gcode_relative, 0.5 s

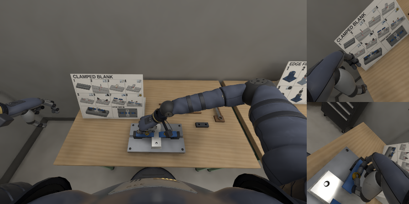R 352 33 81, -3 1 -100, -13 99 1, 5, tips 17 32 106, 18 60 108, 7 45 62, -10 42 56, -22 42 51. L 351 429 272, 0 0 -100, -98 18 0, 49, tips 15 -15 124, 24 -78 125, 6 -79 125, -10 -40 66, -21 -39 60. Base. Camera 124 -1 680, 59 -1 -80, -1 -100 0

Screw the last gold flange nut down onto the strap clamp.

T1 G91 G1 X-0.5 Y-1.1 Z0.0 A0.0 B0.1 C-20.5 S0.0
T2 G91 G1 X0.0 Y0.0 Z0.0 A0.0 B0.0 C0.0 S49.1
